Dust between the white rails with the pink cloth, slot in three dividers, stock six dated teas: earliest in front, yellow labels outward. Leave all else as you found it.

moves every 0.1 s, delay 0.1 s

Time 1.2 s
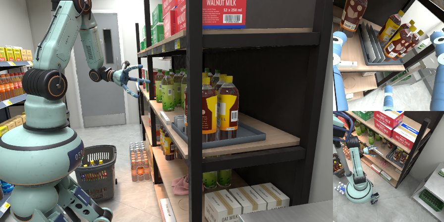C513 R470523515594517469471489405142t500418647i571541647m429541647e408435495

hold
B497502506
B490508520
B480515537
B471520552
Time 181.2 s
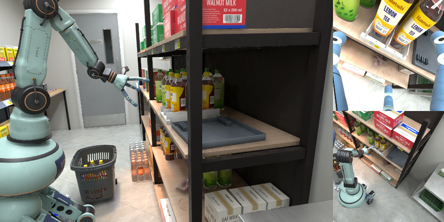C513 R463539537583552521524500403142t500418646i571541647m429541647e379441477

hold
hold
hold
hold
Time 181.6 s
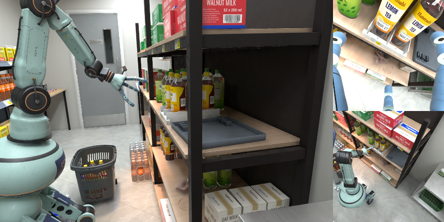C513 R461539536582553520524500403142t500418646i571541647m429541647e378440476

hold
hold
hold
hold
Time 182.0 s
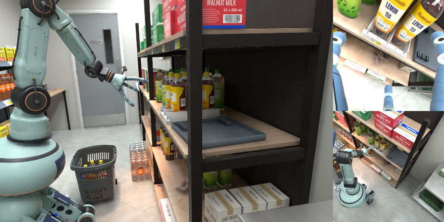C513 R461539536582553520524500403142t500418646i571541647m429541647e378440476

hold
hold
hold
hold
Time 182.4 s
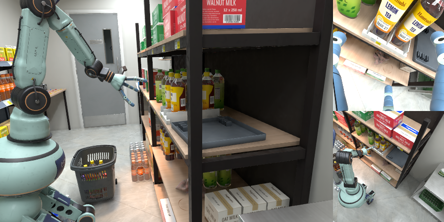C513 R461539536582553520524500403142t500418646i571541647m429541647e378440476

done
